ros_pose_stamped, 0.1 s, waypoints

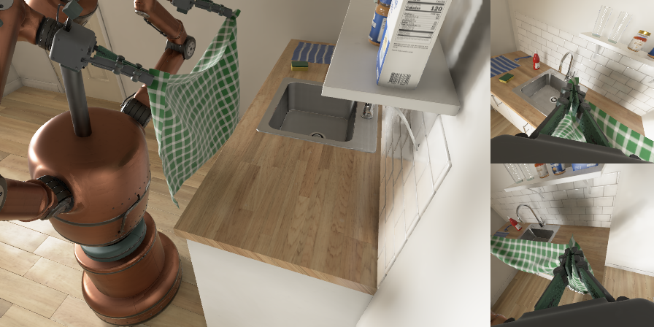R 454 -66 1391, 74 40 -54, 48 -88 0, 2. L 451 455 1387, 86 36 -37, 39 -92 0, 2. Camera 895 -621 1721, -25 70 -67, 95 33 -1
right_pose: {position: {x: 0.4535, y: -0.0658, z: 1.3914}, orientation: {x: -0.850, y: -0.219, z: -0.464, w: 0.118}}
right_gripper: {position: 0.0023}
left_pose: {position: {x: 0.4514, y: 0.4548, z: 1.3873}, orientation: {x: -0.810, y: -0.165, z: -0.552, w: 0.111}}
left_gripper: {position: 0.0021}

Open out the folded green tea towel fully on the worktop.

right_pose: {position: {x: 0.4542, y: -0.0662, z: 1.3909}, orientation: {x: -0.850, y: -0.219, z: -0.464, w: 0.119}}
right_gripper: {position: 0.0000}
left_pose: {position: {x: 0.4514, y: 0.4542, z: 1.3873}, orientation: {x: -0.810, y: -0.165, z: -0.552, w: 0.111}}
left_gripper: {position: 0.0043}
